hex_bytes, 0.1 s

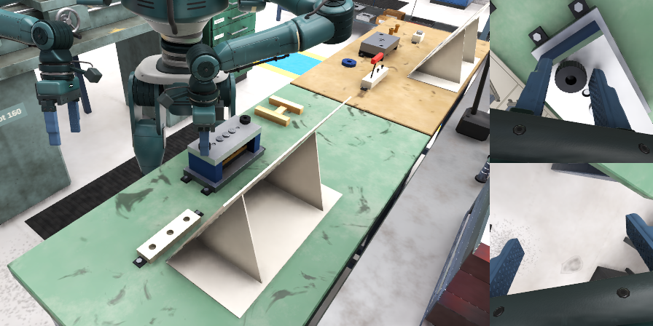R -383 498 696, 2 94 -35, 4 -35 -94, 104. L -73 534 720, -1 100 -1, -10 1 99, 38. Base. Camera 644, 3 63 78, 100 -5 0

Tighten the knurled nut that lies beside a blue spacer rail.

8008008008008008000E08008008007F87F8528A6D800800800
